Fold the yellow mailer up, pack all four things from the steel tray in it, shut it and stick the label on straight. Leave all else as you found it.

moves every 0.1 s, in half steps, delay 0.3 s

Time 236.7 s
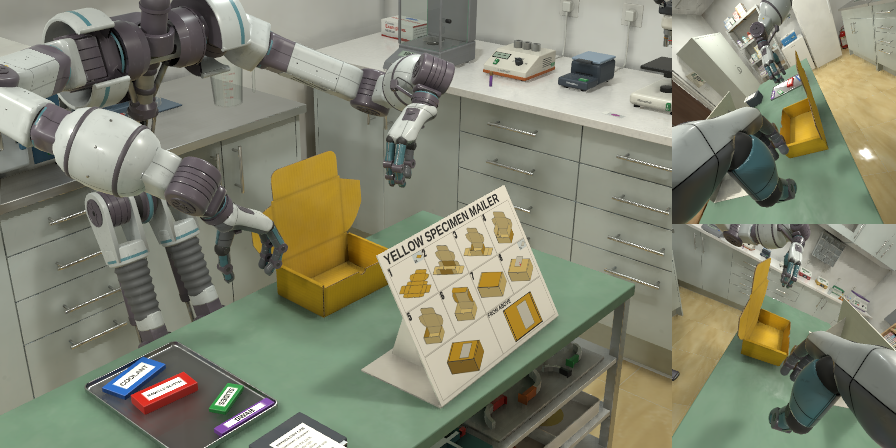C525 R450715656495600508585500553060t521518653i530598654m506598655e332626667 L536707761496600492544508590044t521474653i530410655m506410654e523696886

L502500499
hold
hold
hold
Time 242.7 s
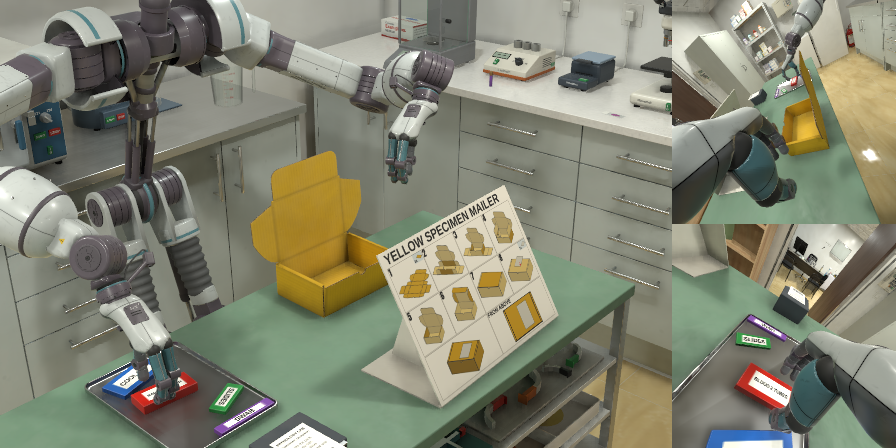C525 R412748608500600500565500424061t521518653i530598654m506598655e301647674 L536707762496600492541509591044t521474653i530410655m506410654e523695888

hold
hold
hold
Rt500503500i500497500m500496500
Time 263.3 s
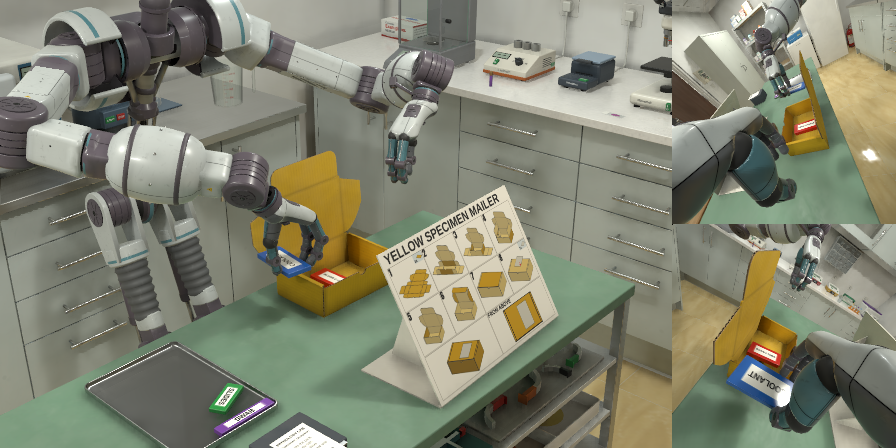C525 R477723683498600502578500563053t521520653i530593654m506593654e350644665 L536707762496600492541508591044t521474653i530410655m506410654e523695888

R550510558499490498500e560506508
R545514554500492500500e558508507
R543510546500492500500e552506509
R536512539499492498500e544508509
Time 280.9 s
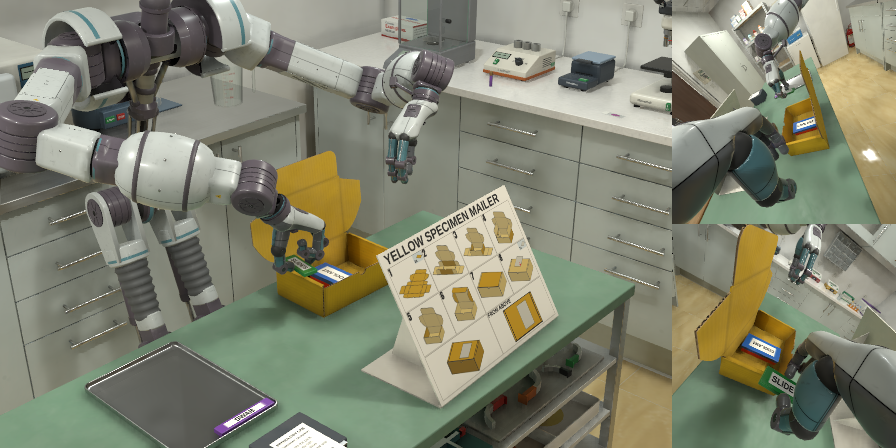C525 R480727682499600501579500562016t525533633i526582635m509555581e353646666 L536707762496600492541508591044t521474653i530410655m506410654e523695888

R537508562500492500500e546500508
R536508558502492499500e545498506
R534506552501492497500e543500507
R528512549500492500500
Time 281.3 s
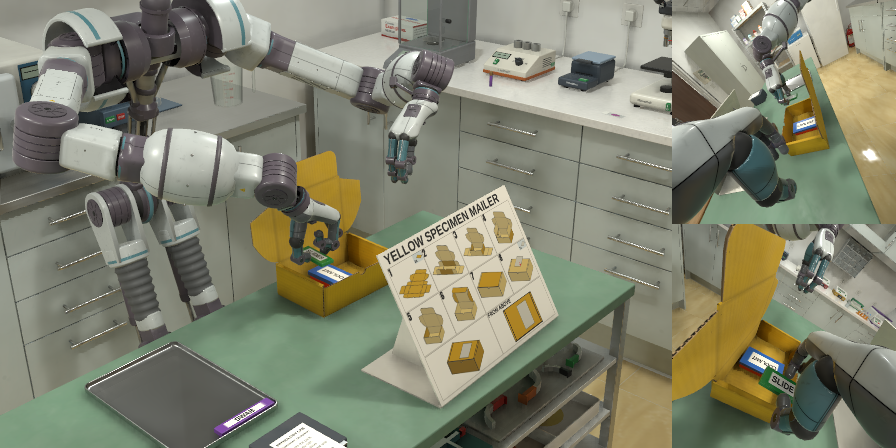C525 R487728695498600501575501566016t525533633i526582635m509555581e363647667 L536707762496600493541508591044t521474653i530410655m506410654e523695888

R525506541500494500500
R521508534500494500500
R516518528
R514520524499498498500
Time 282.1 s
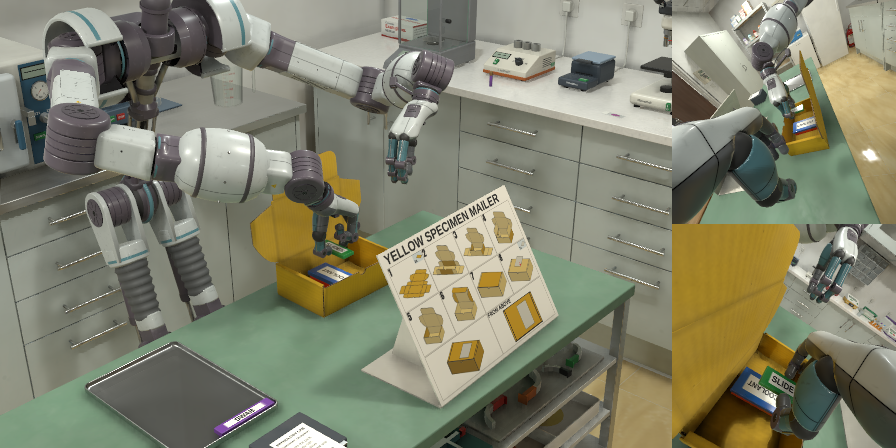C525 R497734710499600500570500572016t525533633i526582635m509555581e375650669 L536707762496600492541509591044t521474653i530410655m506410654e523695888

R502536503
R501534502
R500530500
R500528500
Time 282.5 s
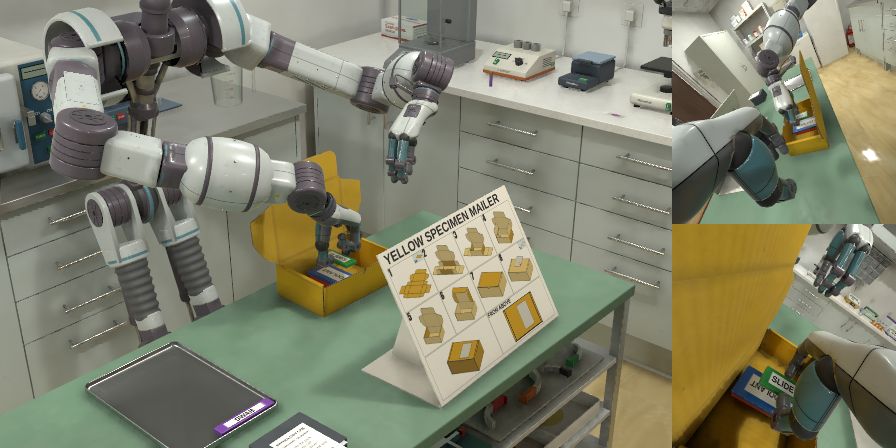C525 R498742712500600500570500572016t525533633i526582635m509555581e377653670 L536707762496600492541509591044t521474653i530410655m506410654e523695888

R499524498
R500520500e504504502
R500514500
R502508499
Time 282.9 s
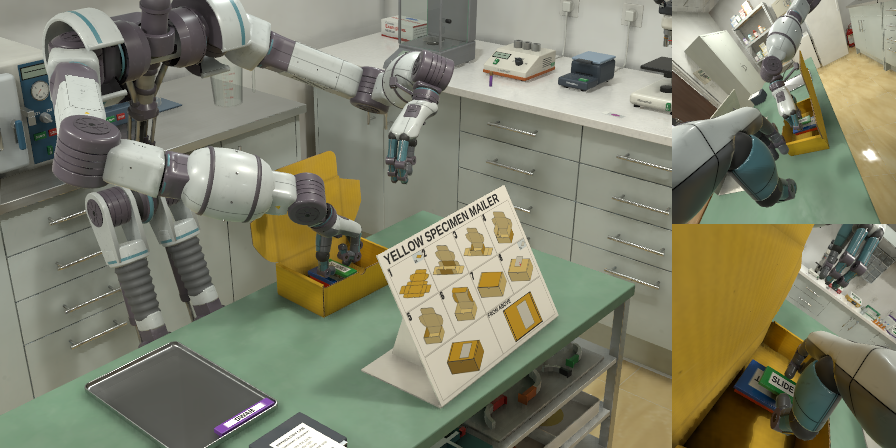C525 R498747712500600500570500572016t525533633i526582635m509555581e378657670 L536707762496600492541509591044t521474653i530410655m506410654e523695888

hold
hold
Rt499502499
hold
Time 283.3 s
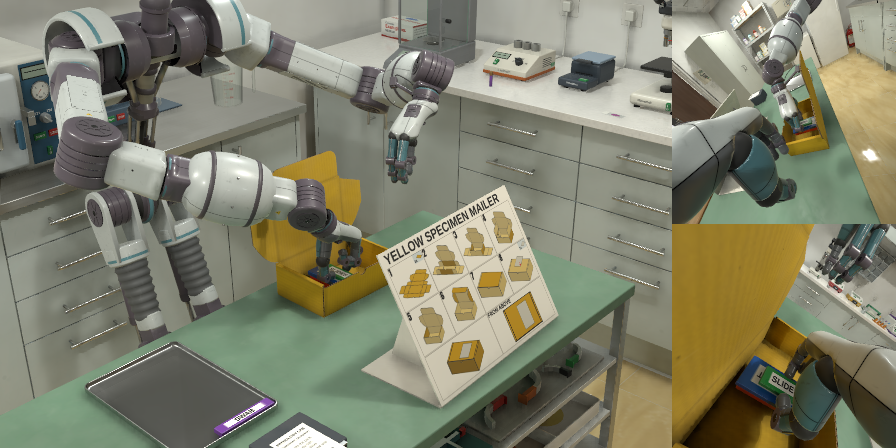C525 R498750711500600500570500572016t525533633i526582635m509555581e378658671 L536707762496600492541509591044t521474653i530410655m506410654e523695888

hold
Rt500501500i500498500
Rt501500500i500499500
Rt501499500i500501500
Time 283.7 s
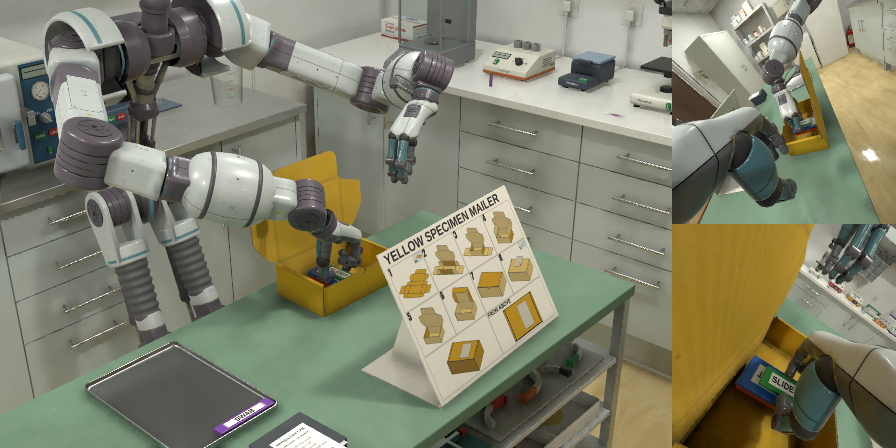C525 R498749711500600500570500572016t524533633i526582635m509555581e378657671 L536707762496600492541509591044t521474653i530410655m506410654e523695888

hold
Rt500499499i500501499
Rt500498500i500501500
Rt500494502i500506500m500500501
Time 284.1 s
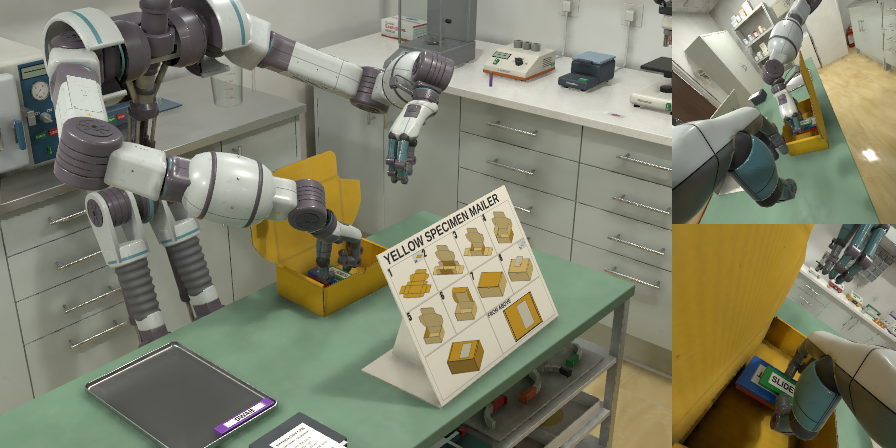C525 R498749711500600500570500572017t525532634i526584635m509555581e378657671 L536707762496600492541509591044t521474653i530410655m506410654e523695888

Rt499495500i499506500m500499506
Rm500499509
Rm500500507
Rm500500505
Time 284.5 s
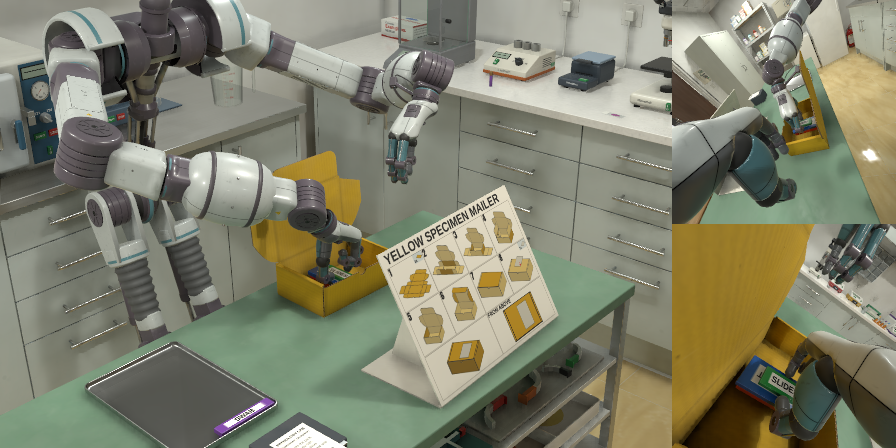C525 R498749711500600500570500572025t525527634i526589635m509555583e378657671 L536707762496600492541509591044t521474653i530410655m506410654e523695888

Rm500500503
Rm500500503
hold
R500490500i500501500
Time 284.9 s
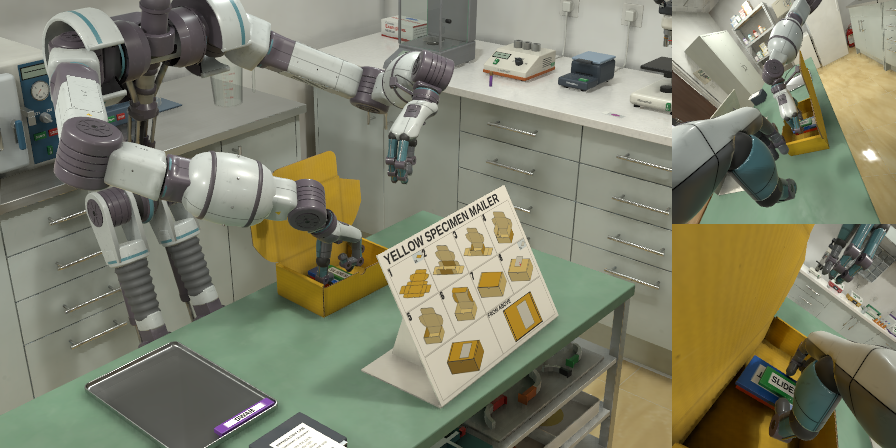C525 R498749711500600500570500572026t524526633i525590635m509554592e378657671 L536707762496600492541509591044t521474653i530410655m506410654e523695888

R500474500
R502454499t500499500i500501500
R501444497
R499440491t500496503i499503503e491464494
R496442483500502500500t498496505i498505505
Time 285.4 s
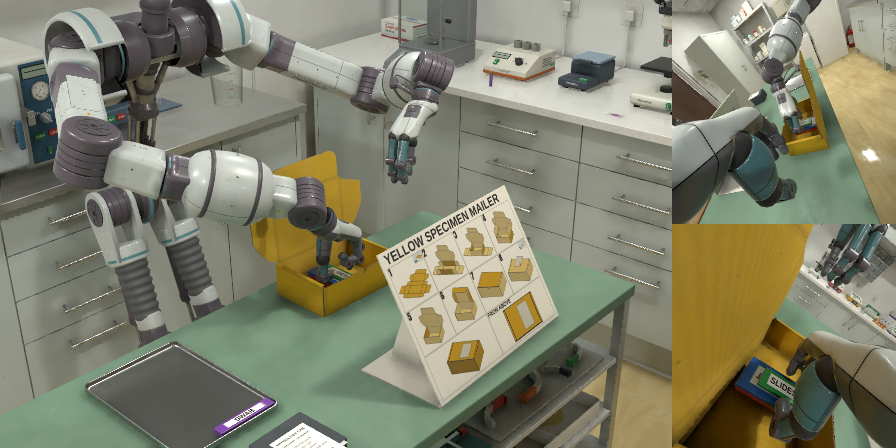C525 R498746711500600500570500572026t524526633i525591635m509554593e377655670 L536707762496600492541509591044t521474653i530410655m506410654e523695888

R491448472t500497503i499503503
R483452461501502502500t498496506i499504506
R481454453501502502500t499497504i499502504
R477458451501504502500t497495509i499500507e468480492
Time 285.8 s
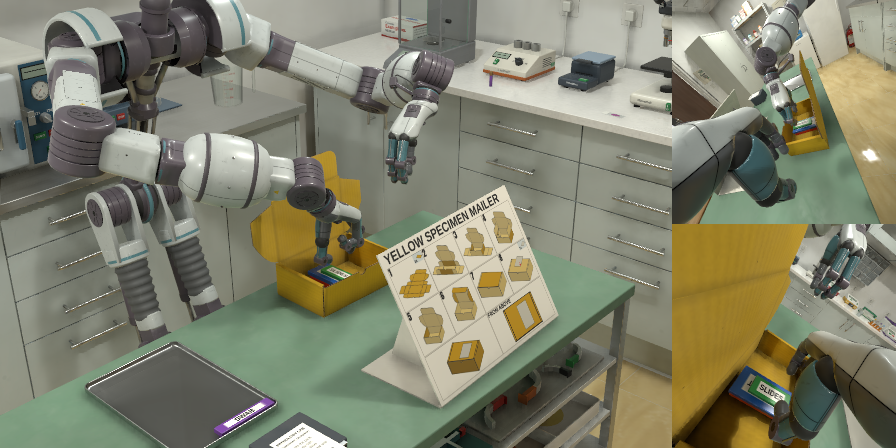C525 R497734709500600500570500571033t523522637i523595639m509554593e374649669 L536707762496600492541509591044t521474653i530410655m506410654e523695888

R479468458t500499503i500501502e475482495
R487476466501502502500t499497506i499504506
R492488481501502502500t500496507i499507508
R496496491t500494507i500505507
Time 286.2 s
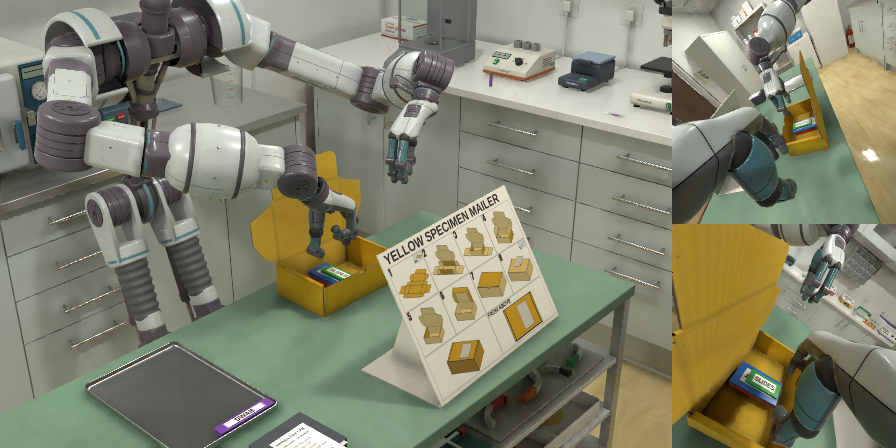C525 R493726700500600500572500570039t521517645i522598646m509554593e368646667 L536707762496600492541509591044t521474653i530410655m506410654e523695888

Rt500495504i500505504
Rt501496501i500503501
Rt503497500
Ri500501500
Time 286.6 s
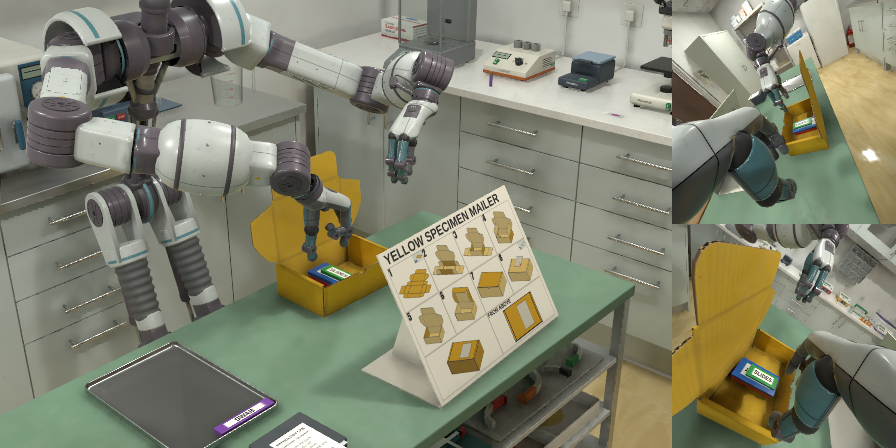C525 R492723696499600501572500569048t521511652i522605654m509554593e367645667 L536707762496600492541509591044t521474653i530410655m506410654e523695888

Rt520510502i501512498m500500507
Rt551537494i505537490m498514538
Rt565566474i509550480m496567561
Rt544585452i511549472m498619532
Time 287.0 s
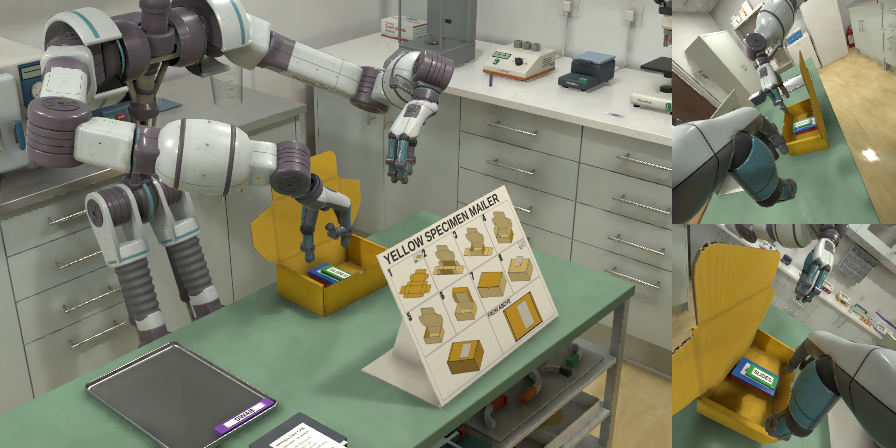C525 R492723696499600501573500569053t525508653i521609655m509554593e367645667 L536707762496600492541509591044t521474653i530410655m506410654e523695888

Rt495586444i511528480m500615489
Rt479555463i507513489
Rt486521485i504507492m501513490
Rt495502501i502500500m500490508
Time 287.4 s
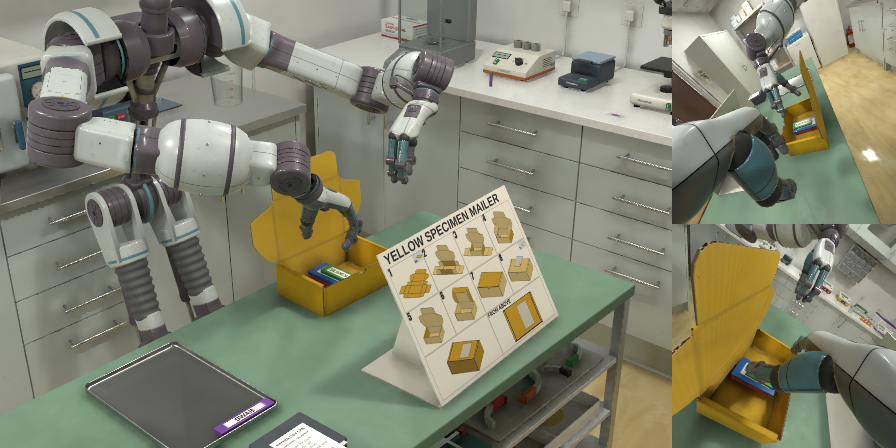C525 R492723696499600501573500569050t597588618i532667630m505649653e367645667 L536707762496600492541509591044t521474653i530410655m506410654e523695888

Rt495490513i502485513m500437527
Rt486482520i503475520m501383497
Rt475476519i502473519m501388446
Rt475482511i501482511m501437430
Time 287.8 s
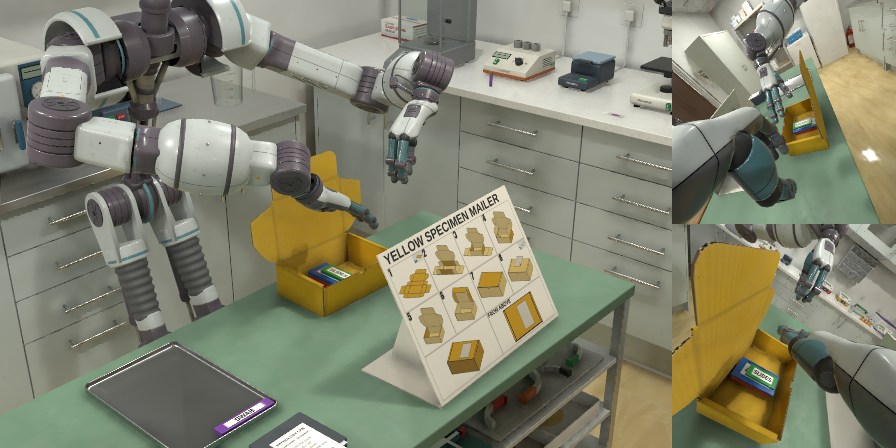C525 R492723696499600501573500569030t577624595i538673624m506675639e367645667 L536707762496600492541509591044t521474653i530410655m506410654e523695888

Rt482493502
Rt492496500i500491504
Rt498496501m500500492
R499500498m500501494
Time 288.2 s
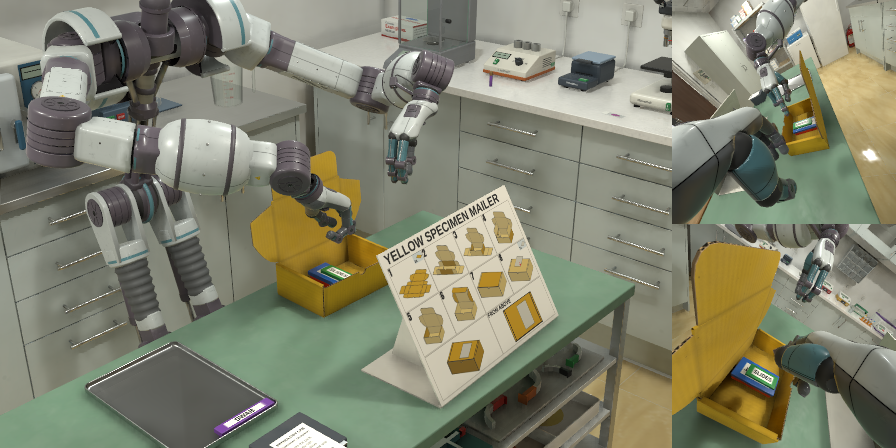C525 R492723696499600501572500569000t549600617i540643646m507550592e367645667 L536707762496600492541509591044t521474653i530410655m506410654e523695888

R494500492502504499500
R488500482502510499500
R475500466502516499500
R465498451502518499500e450494493
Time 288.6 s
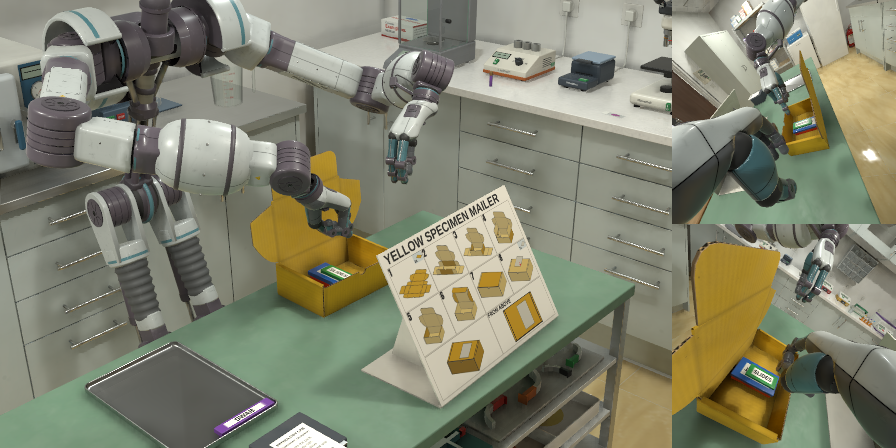C525 R492723696499600501573500569000t544596617i540636649m508550581e366645667 L536707762496600492541509591044t521474653i530410655m506410654e523695888

R453498437503520498500e435494493
R450496428503522498500e429496494
R444496420502524496500e425500495
R442498413502524496500e426500497
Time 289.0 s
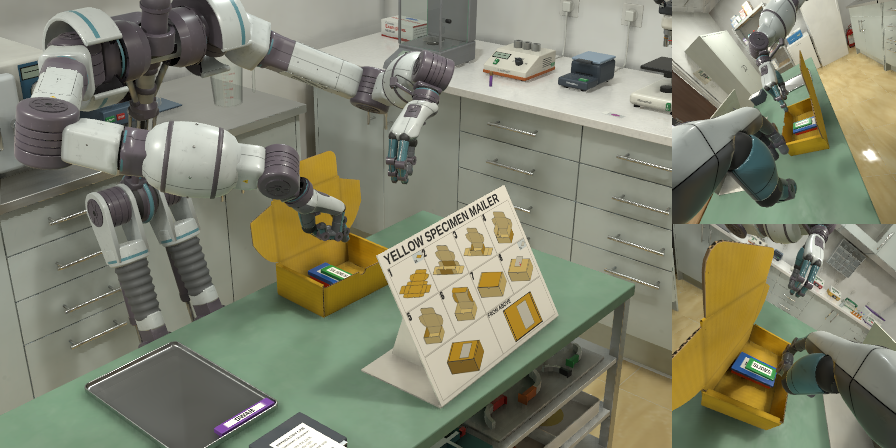C525 R486723689500600502580499560000t545596617i540636649m508550580e356644666 L536707762496600492541509591044t521474653i530410655m506410654e523695888

R441500412503524498500e428502500
R442496413503524498500e433500504
R447498420503524498500e438500505
R450500428501526497500e443500504
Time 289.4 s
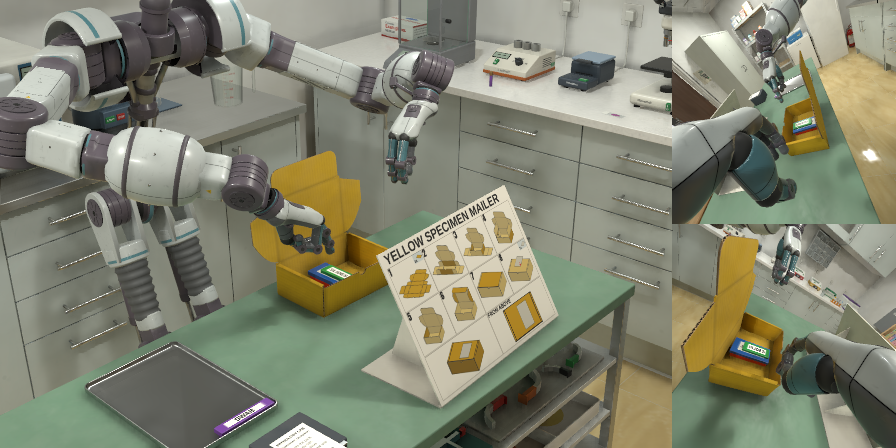C525 R475723672503600504588495546000t545596617i540636649m508550580e341645665 L536707762496600492541509591044t521474653i530410655m506410654e523696888

R456504433499526496500e446500505
R459500436498528494500
R461504437498530494500
R459510438498530494500
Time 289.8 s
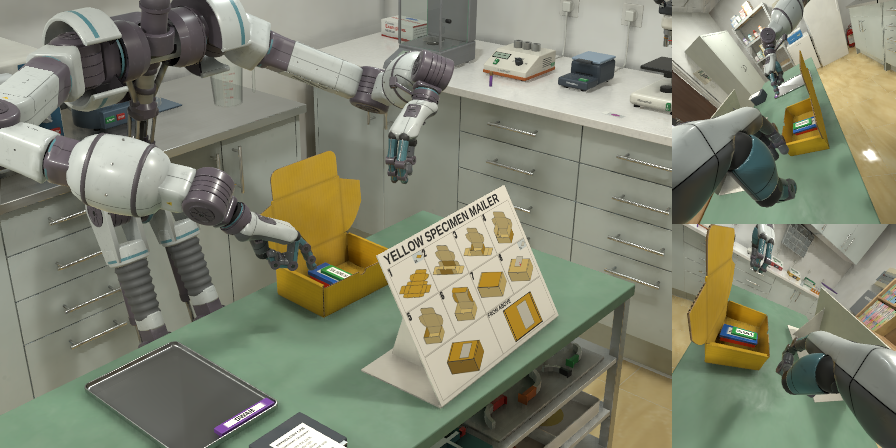C525 R464722657506600505595493530000t545596617i540636649m508550580e329645666 L536707762496600492541509591044t521474653i530410655m506410654e523696888

R461510437497532492500e453496509
R463512438497532492500e458492509
R464512440496532493500
R466518441496532493500
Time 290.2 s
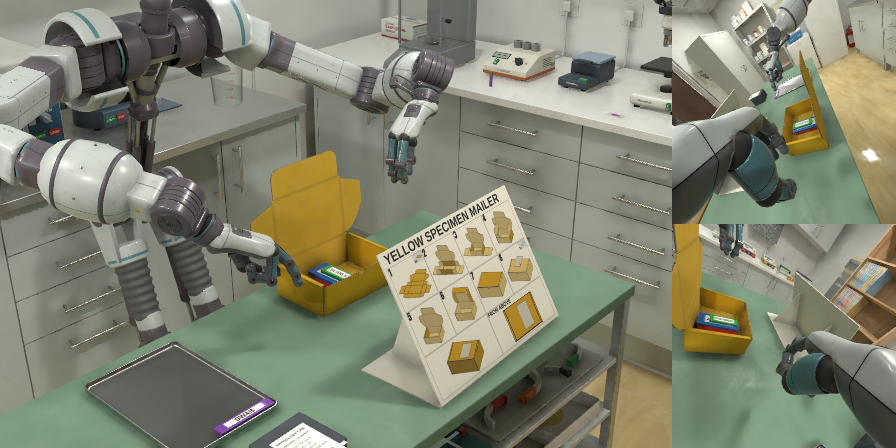C525 R457723644511599503599489510000t545596617i540636649m508550580e319645668 L536707762496600492541509591044t521474653i530410655m506410654e523696888

R468516442496532491500
R467520443497532492500
R469524446497532492500
R473522448496532493500e486490504
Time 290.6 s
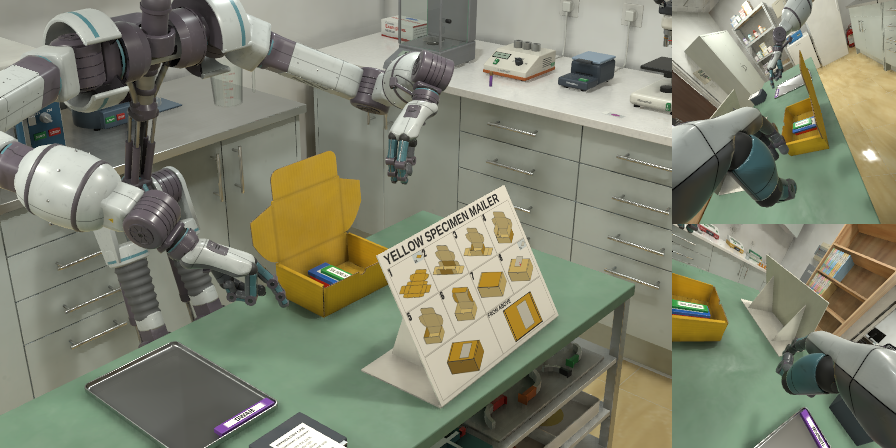C525 R450726631516599498598484488000t545596617i540636649m508550580e313644670 L536707762496600492541509591044t521474653i530410655m506410654e523696888

R475526452496532493500e491494504
R477528455496530493500e492506503
R478538457494528492500
R478548457493526490500
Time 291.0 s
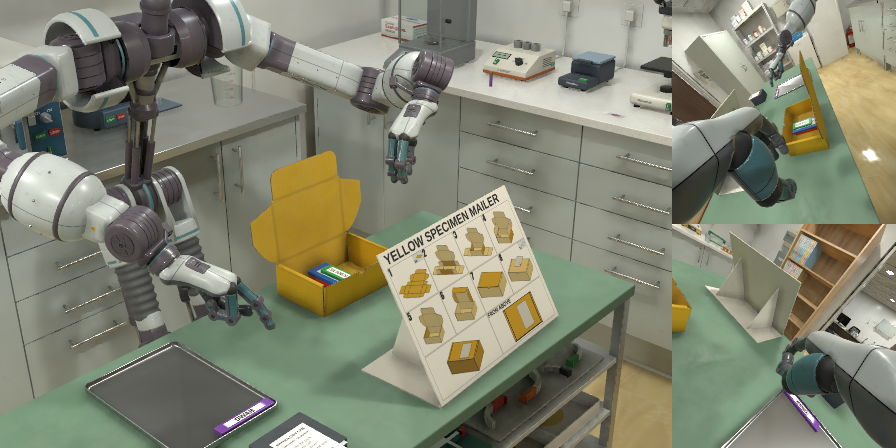C525 R444730620520598493592479467000t545596617i540636649m508550580e309643671 L536707762496600492541509591044t521474653i530410655m506410654e523696888

R481558457491526489500e490560507
R485564460491524489500e496566508
R488570465491524489500e501570509
R489570466491524489500e504570509
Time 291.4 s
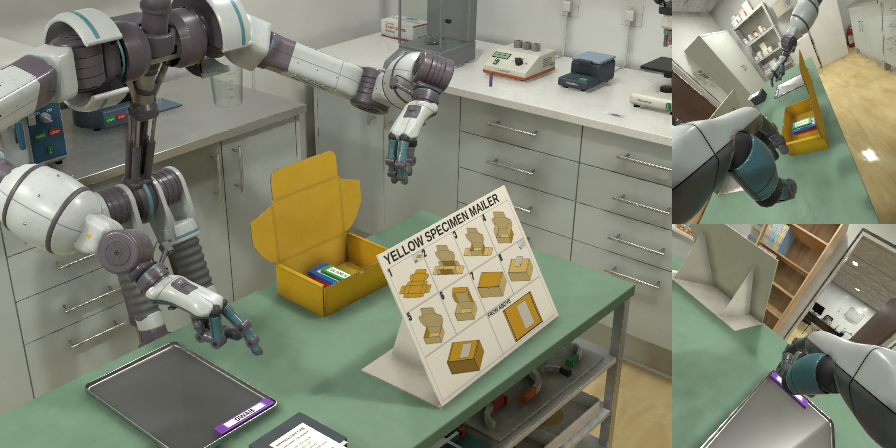C525 R439740610524596484581471449000t545596617i540636649m508550580e307651672 L536707762496600492541509591044t521474653i530410655m506410654e523696888

R493560476491522489500
R493544483492518491500
R496522491494512494500
R498508497
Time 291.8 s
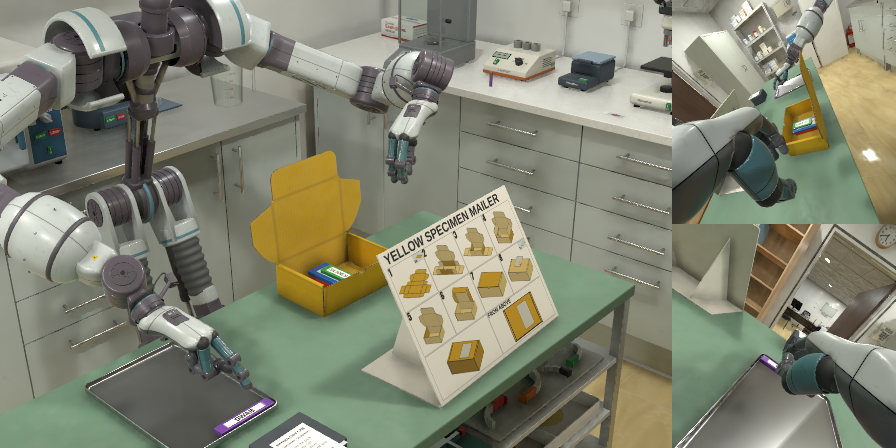C525 R437751604527593477571464440000t545596617i540636649m508550580e308664673 L536707762496600492541509591044t521474653i530410655m506410654e523695888

R500502500
hold
hold
hold
